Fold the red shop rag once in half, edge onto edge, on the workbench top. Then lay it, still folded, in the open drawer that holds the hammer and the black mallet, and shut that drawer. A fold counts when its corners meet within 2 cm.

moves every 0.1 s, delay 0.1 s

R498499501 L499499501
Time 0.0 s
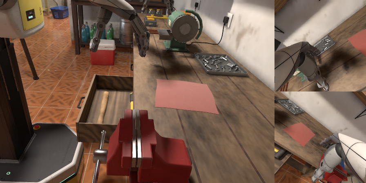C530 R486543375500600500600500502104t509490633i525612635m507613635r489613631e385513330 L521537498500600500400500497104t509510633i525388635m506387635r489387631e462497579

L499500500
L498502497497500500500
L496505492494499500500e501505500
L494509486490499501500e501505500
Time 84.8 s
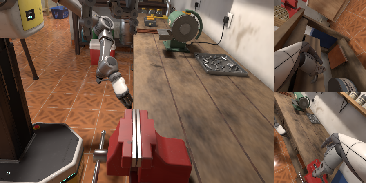C530 R484525349500600500584500554057t510501634i516601635m507547580r489543571e398529333 L495646458550587501476513596002t516463635i517437635m507453580r489457572e449574563

L499498501t500501499i498492501
L483496500t499505500i497487501
L466493498t500501500i498491501
L462491498t499503500e495505506
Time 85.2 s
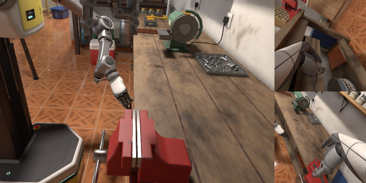C530 R484525349500600500584500554057t510501634i516601635m507547580r489543571e398529333 L489645457550587501475513596010t516466634i516427636m507453580r489457572e447575565

L468488499i500503500e498501504
L474487499t499506500i500500499e500499503
L478485499t500502500i501502499e501498502
L479484499t499504500i500498500e502497501
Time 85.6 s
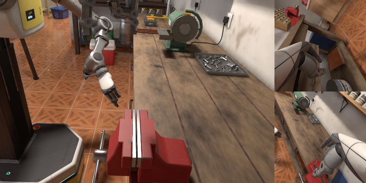C530 R484525349500600500584500554057t510501634i516601635m507547580r489543571e398529333 L477639457550587501475514596013t515470634i516429635m507453580r489457572e447576567

L479483499t500501500i500499500e502497501
L480483499t499504500i499495500e502497500
L480484500t500501500i500499500e502497499
L480484500t500504500i500496500e502498499
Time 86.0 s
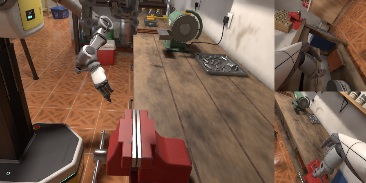C530 R484525349500600500584500554057t510501634i516601635m507547580r489543571e398529333 L469633457550587501475514596017t515472634i516426635m507453580r489457572e447575567

L481484499t499506500i500494500e502499498
L488490500t499509500i500491500e502499498
Lt499510500i500490500
Lt498511500i500490500
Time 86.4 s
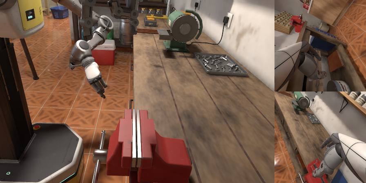C530 R484525349500600500584500554057t510501634i516601635m507547580r489543571e398529333 L463628457550587501475513596030t513482634i516417636m507453580r489457572e448574567

Lt499510500i500490500
L499499500
hold
hold
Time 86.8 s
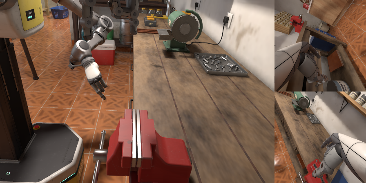C530 R484525349500600500584500554057t510501634i516601635m507547580r489543571e398529333 L463628457550587501475513596044t512491634i516407636m507453580r489457572e448574567

L499499500
hold
hold
hold
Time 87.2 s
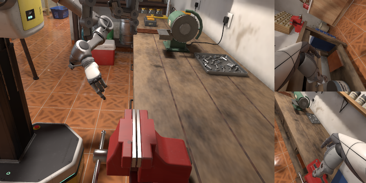C530 R484525349500600500584500554057t510501634i516601635m507547580r489543571e398529333 L463628457550587501475513596045t512492634i516407636m507453580r489457572e448574567

hold
hold
hold
hold
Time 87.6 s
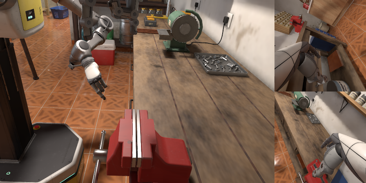C530 R484525349500600500584500554057t510501634i516601635m507547580r489543571e398529333 L463628457550587501475513596045t512492634i516407636m507453580r489457572e448574567

done
